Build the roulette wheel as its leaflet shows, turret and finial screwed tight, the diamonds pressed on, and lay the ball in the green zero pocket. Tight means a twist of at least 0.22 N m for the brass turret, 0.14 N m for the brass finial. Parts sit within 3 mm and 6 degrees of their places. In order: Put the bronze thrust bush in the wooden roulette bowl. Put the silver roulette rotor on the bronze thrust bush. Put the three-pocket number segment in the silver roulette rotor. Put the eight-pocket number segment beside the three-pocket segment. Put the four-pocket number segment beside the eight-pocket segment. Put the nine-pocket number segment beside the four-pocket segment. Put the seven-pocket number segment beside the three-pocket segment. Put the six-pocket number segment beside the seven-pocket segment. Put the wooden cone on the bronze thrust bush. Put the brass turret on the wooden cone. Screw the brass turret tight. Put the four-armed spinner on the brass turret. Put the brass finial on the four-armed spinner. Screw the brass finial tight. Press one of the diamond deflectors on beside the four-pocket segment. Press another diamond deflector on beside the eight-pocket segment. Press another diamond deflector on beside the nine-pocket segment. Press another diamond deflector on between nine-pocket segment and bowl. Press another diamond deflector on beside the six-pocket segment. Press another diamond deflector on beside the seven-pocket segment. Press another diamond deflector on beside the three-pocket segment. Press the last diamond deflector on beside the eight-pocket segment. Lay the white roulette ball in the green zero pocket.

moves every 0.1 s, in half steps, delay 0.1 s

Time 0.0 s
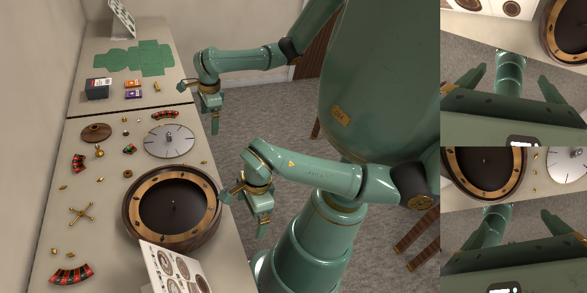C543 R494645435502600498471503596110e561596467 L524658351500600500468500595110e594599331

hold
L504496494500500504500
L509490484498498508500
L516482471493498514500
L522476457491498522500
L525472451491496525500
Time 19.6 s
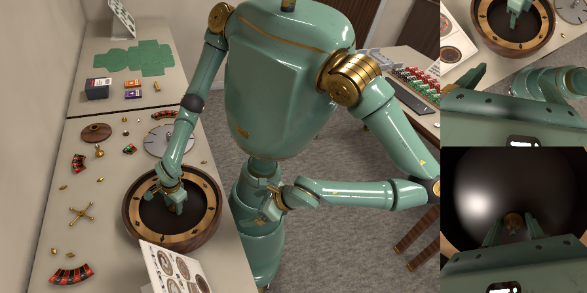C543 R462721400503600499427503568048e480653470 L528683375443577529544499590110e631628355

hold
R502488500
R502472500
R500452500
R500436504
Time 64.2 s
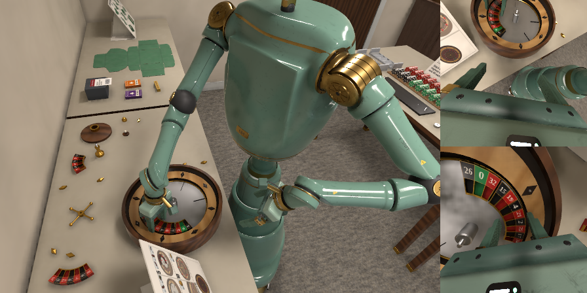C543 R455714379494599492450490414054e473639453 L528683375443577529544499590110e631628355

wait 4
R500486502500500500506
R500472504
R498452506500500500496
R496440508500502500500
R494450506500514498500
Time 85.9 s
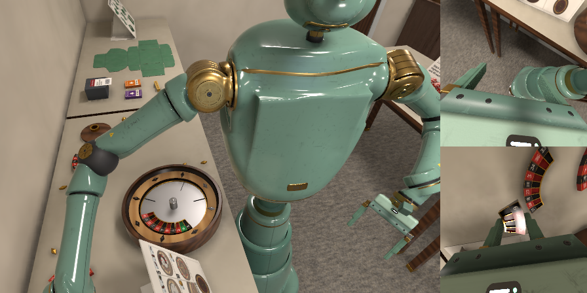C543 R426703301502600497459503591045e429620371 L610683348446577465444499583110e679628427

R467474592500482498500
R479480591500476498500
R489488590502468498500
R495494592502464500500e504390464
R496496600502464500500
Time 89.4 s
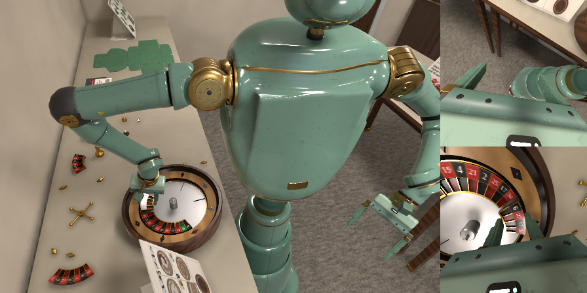C543 R441709398486599501401486497045e419595383 L610683348446577465444499583110e678628427

R498514500
R500514502
R500514502
R500512500
hold
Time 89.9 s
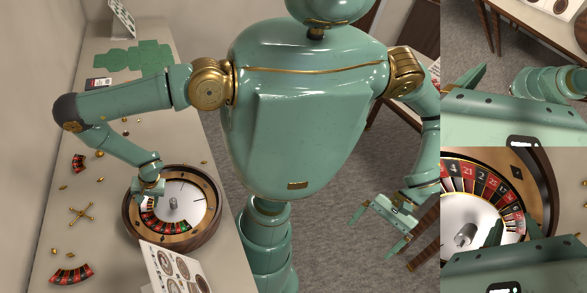C543 R440713398485599500401485497045e419599383 L610683348446577465444499583110e678628427

R500502500
hold
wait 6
R500500500500500500514
R500500500500500500509
hold
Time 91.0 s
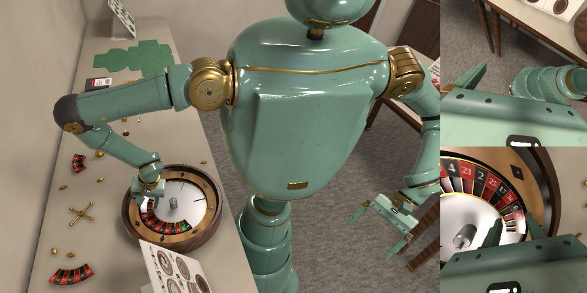C543 R440714398485599500401485498059e419599382 L610683348446577465444499583110e678628427

hold
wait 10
Re501502490
R500498500500500500503
R502490498
R502478502
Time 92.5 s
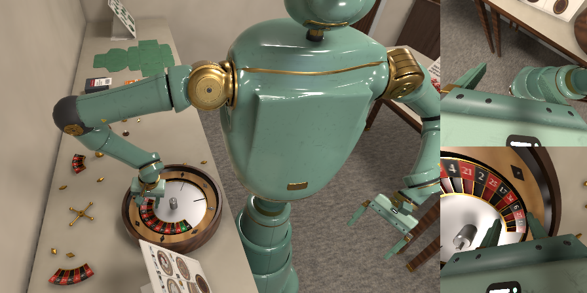C543 R441714397485599500401485497054e419600381 L610683348446577465444499583110e679628427

R502460498
R498440494
R493442482500492498500
R486460467502484496500
R478478459502474494500
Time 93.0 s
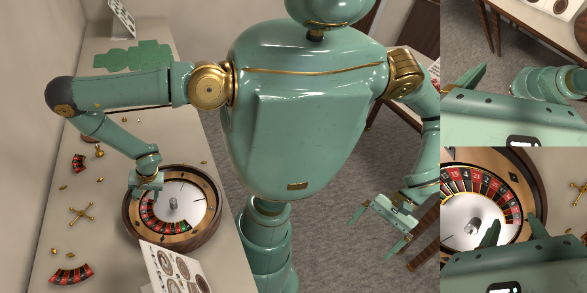C543 R440702396485599500401485495057e418587385 L610683348446577465444499583110e679628427

R475488454502468494500
R473494450504466494500
R471494444504464494500
R469492440504464492500
R469492440504464492500
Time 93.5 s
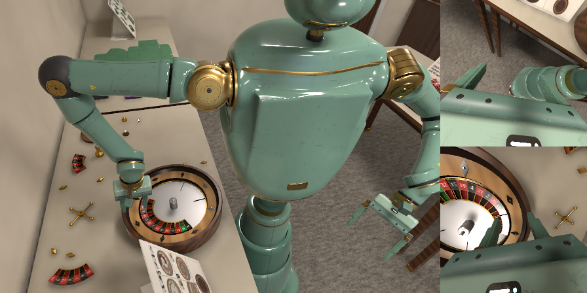C543 R434699383491600500406491467057e418578387 L610683348446577465444499583110e679628427

R467492440502462494500
R467494442502462494500
R467494442504464494500
R467494440504464492500e509492456
R471496440502466494500
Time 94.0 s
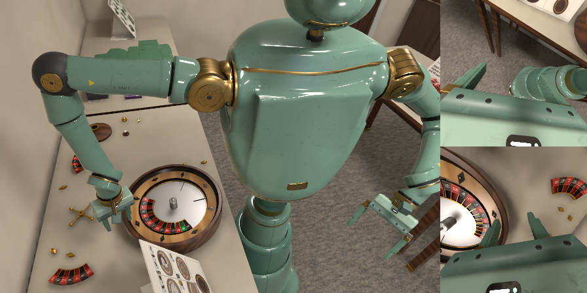C543 R426697368497600502422499437057e419574380 L610683348446577465444499583110e679628427

R475500442502468496500e513500453
R479504443502468496500
R482508435500466498500
R484512429500464498500
R486516425500462498500
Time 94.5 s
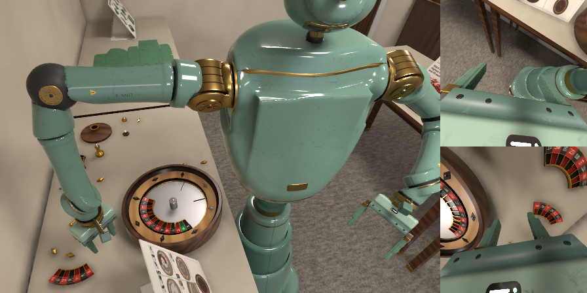C543 R419698352500600504445503417057e421575371 L610683348446577465444499583110e679628427

R488516425498462500500
R488518427498464502500
R488518425500464502500
R486518425500464502500
R484518427498464502500
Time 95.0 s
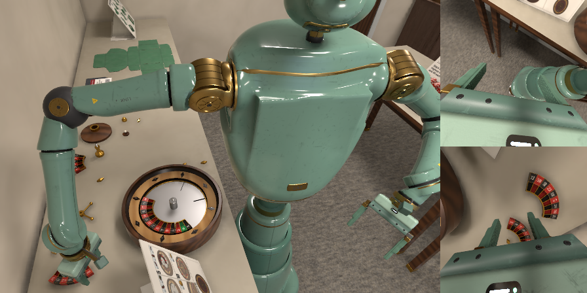C543 R416703332500600504477504403057e419595378 L610683348446577465444499583110e679628427

R488518433498464502500
R491518439500464502500
R493520448500470502500
R493526456498476502500
R494540466498486502500
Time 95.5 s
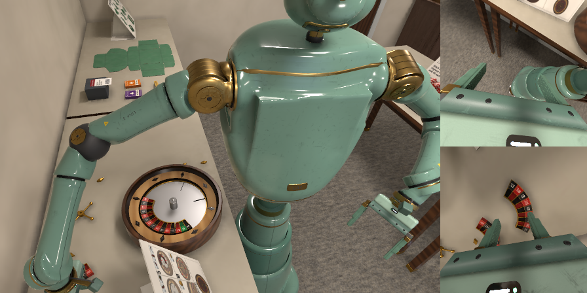C543 R413707317499600504507504400057e426617375 L610683348447577465444499583110e679628427

R495552474
R497552486
R498544496
R498532500
R498522500
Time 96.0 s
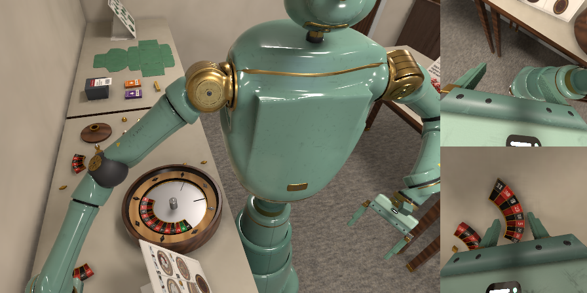C543 R413719310499600503515503401057e436630366 L610683348447577465444499583110e679628427

hold
hold
hold
hold
hold
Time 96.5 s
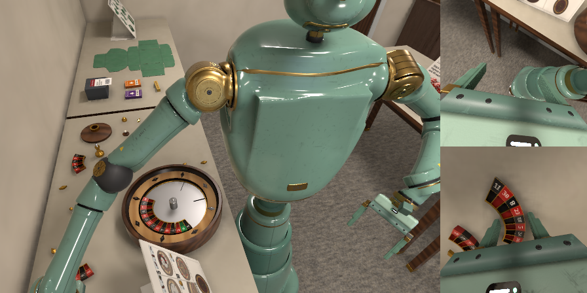C543 R412723310498600503515503401057e439631364 L610683348446577465444499583110e679628427

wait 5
R500500500500500500460
R500500500500500500460
R502500500500500500460
R500500500500500500490
R500500500500500500490
R500500500500500500490
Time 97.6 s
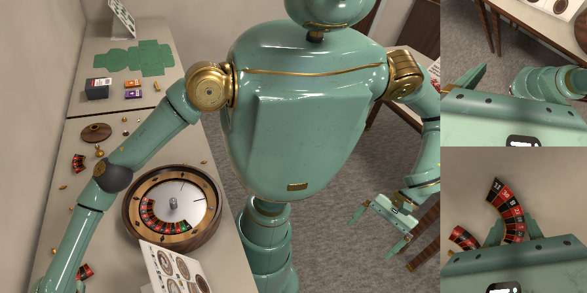C543 R412723310498600503515503401045e439631364 L610683348446577465444499583110e679628427

hold
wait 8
R500486502
R500470502
R500448502
R500430506
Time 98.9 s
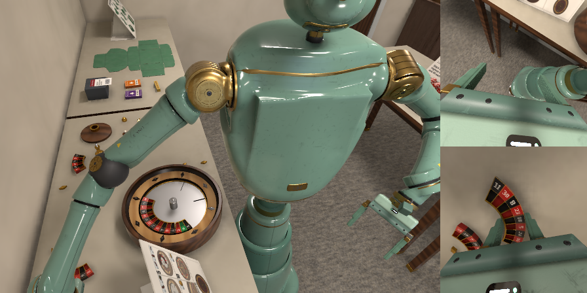C543 R412720310497600503515503401045e436629366 L610683348446577465444499583110e679628426

R503426522500506498500
R504436538500512498500
R506460542500522498500
R506478540500532498500
R503486544502536498500
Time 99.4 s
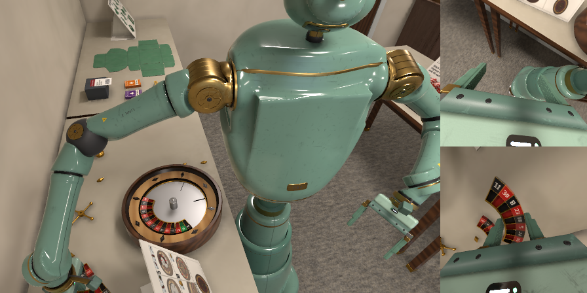C543 R413704318498600502503502400045e424613377 L610683348446577465444499583110e679628427

R505486552502536498500
R507486558500536500500
R507486560500536500500
R507488560500536498500
R505486560500538498500e501426474
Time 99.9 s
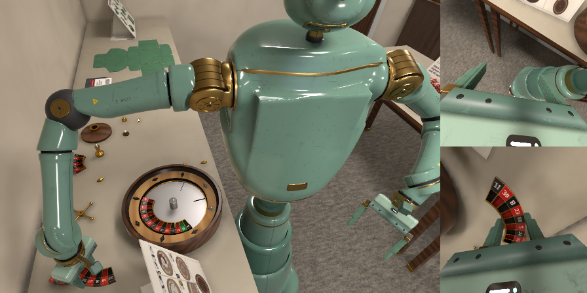C543 R415700332499600503469502405045e419594378 L610683348446577465444499583110e679628427

R504486562502538500500
R504486562502536500500
R506488564500536500500
R508486565500536500500
R512490563500536500500
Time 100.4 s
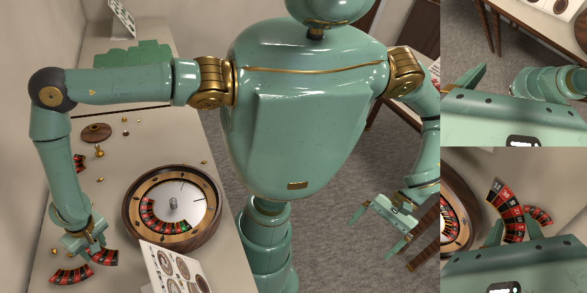C543 R416697348500600503438502421045e421577371 L610683348446577465444499583110e678628427

R514492563500536500500
R516494563500536498500
R521496561502534498500
R522500563502536500500
R522500563500536500500
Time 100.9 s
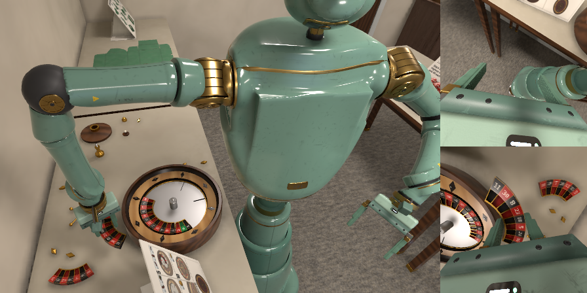C543 R420696364502600503415503447045e425571363 L610683348447577465444499583110e678628427

R522498563500536500500
R522496565500536500500e491506518
R522496565502536500500
R522498563500536498500
R520498563500536498500
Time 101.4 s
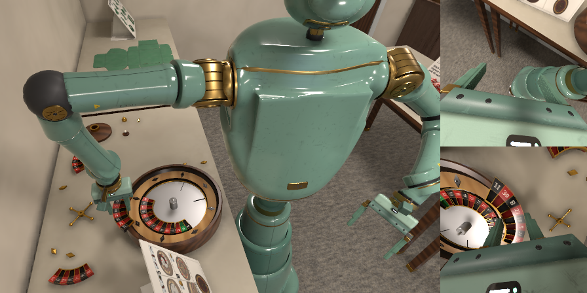C543 R424695380502600502403502475045e425573361 L610683348446577465444499583110e678628427

R521498561500536500500
R521498555502536500500
R521500549502536500500
R522500543500536502500
R524500541502536504500
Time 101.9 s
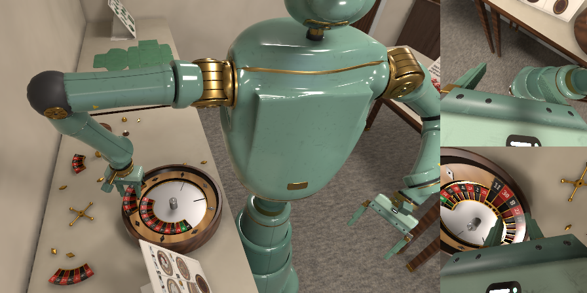C543 R430695396503600502401503513045e422577368 L610683348446577465444499583110e678628427

R528500540504536502500
R530502536502534504500
R532502534502536504500
R532502532504536504500
R532504530504536504500
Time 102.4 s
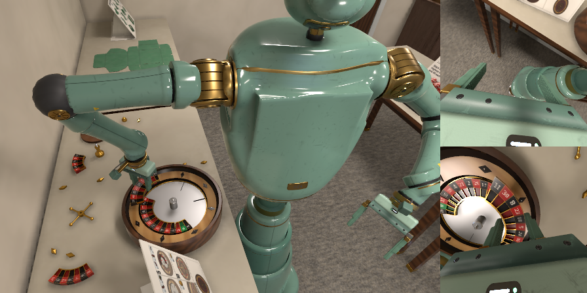C543 R436696405500600503409499542045e420582373 L610683348446577465444499583110e678628427

R532504528502536504500
R531502526502536502500
R529502526502536502500
R525502523504536504500
R521504519504534504500
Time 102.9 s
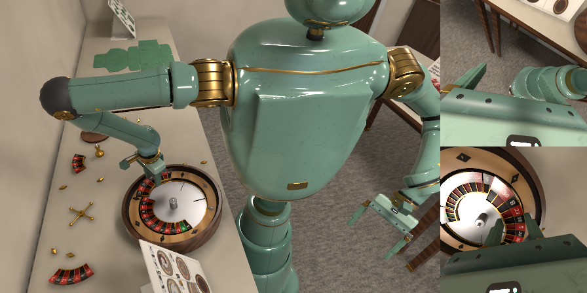C543 R444697414498600506432494573045e418587379 L610683348446577465444499583110e678628427

R519506517502532504500
R519508517502530504500
R521518519502522502500
R521530519502512500500
R513538513500504500500
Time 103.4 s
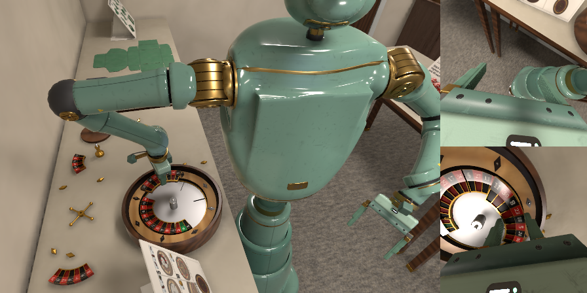C543 R450700420497600509453490588045e418592386 L610683348446577465444499583110e678628427

R506540502
R500532498
R500520498
R500508500
hold
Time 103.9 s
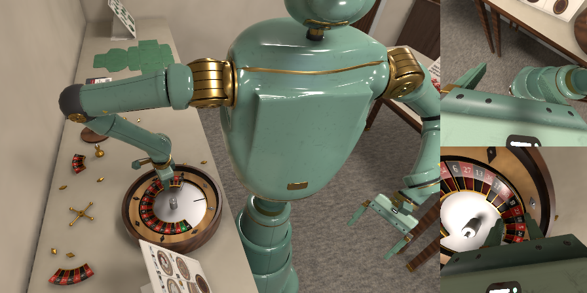C543 R451709420497600509454491588045e418599393 L610683348446577465444499583110e678628427

hold
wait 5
R500506502
R498512502
R498514502
R500514500
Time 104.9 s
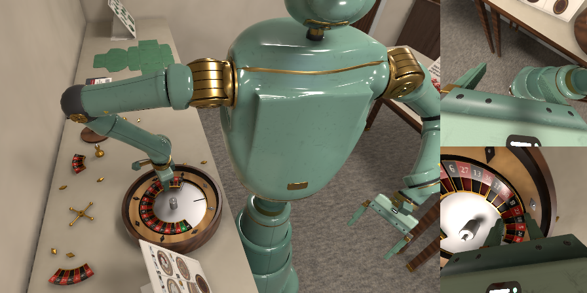C543 R450711421497600509454490588045e419600394 L610683348446577465444499583110e678628427

R500512498
R500510500
R500506500
hold
hold
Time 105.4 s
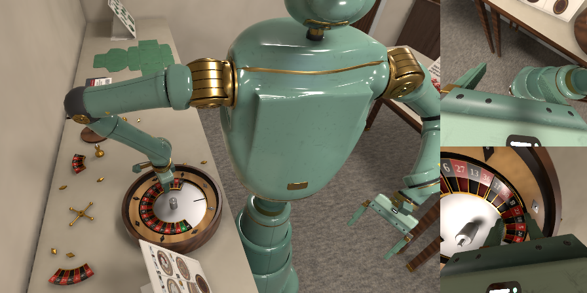C543 R450713421497600509454491588045e419602395 L610683348446577465444499583110e678628427

hold
hold
hold
hold
hold
R500500500500500500514
R500500500500500500509
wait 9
R502486500500500500503
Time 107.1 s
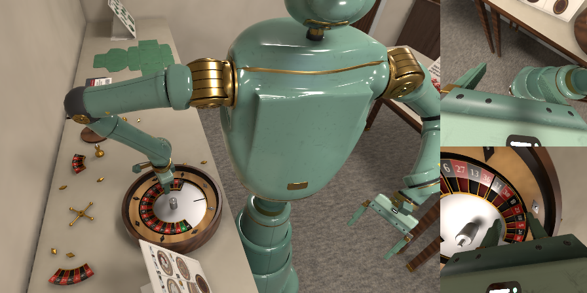C543 R450714421497600509454491588054e419602395 L610683348446577465444499583110e678628427

R502470498
R498450494
R489438483
R468448458496504500500
R448466435494508498500
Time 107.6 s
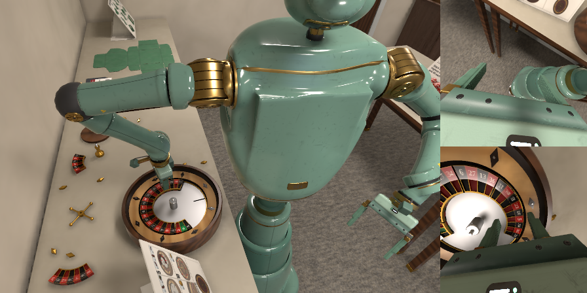C543 R450704419497600509454491588057e418595388 L610683348446577465444499583110e678628427

R434484422494510498500
R432492422494508498500
R432496422494508498500
R432496422492508498500
R434494422492508498500
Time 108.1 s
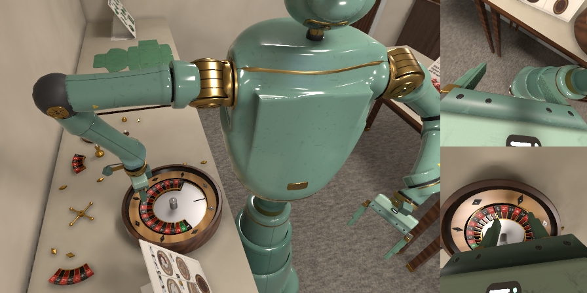C543 R433699400499600504461496592057e420581373 L610683348446577465444499583110e678628427

R434494420494510498500
R434498420494510498500
R437504418494508498500
R439512418496508498500
R441518416498510500500
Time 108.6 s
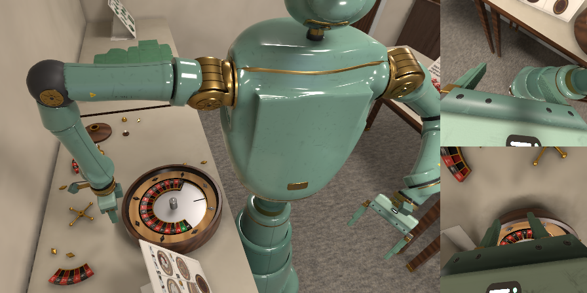C543 R415698378502600498468502595057e420574373 L610683348446577465444499583110e678628427

R443522417500510500500
R445524417500508500500
R445524415500508500500
R447524417500510502500
R448526423498510502500
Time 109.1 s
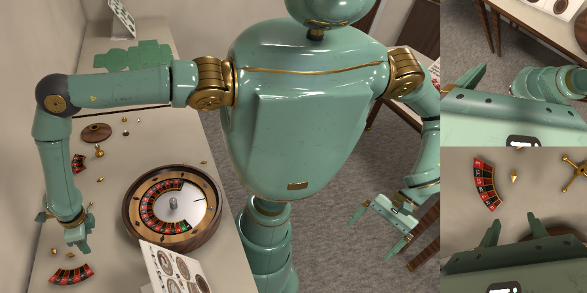C543 R399705356503600498476503597057e419585377 L610683348446577465444499583110e678628427

R452530433498508502500
R465542452500506502500
R482554471
R495554486
R500546494
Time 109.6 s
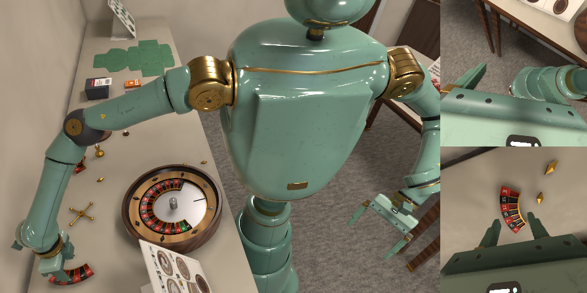C543 R388715341502600498484502599057e423612381 L610683348447577465444499583110e678628427

R502534498
R502522500
R500512498
hold
R500500500
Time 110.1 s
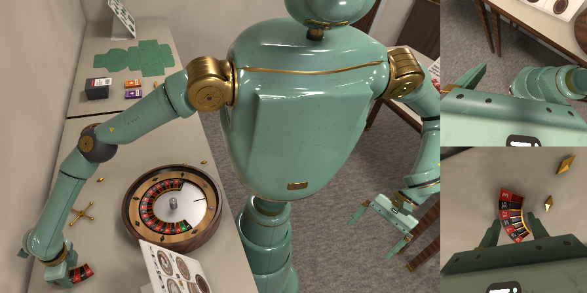C543 R388723340502600498483503599057e428622379 L610683348446577465444499583110e678628427

hold
hold
hold
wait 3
R500498500500500500460
R500498500500500500460
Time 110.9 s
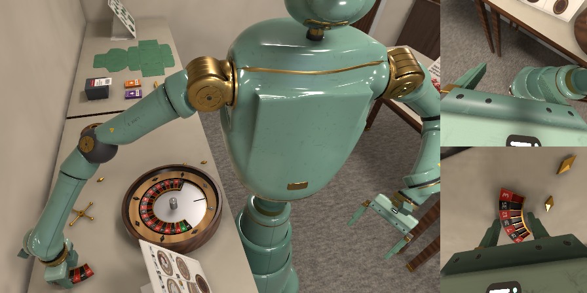C543 R388723340501600497483503598052e428621379 L610683348446577465444499583110e678628427

R502500500500500500490
R502500500500500500490
R500500500500500500490
hold
hold
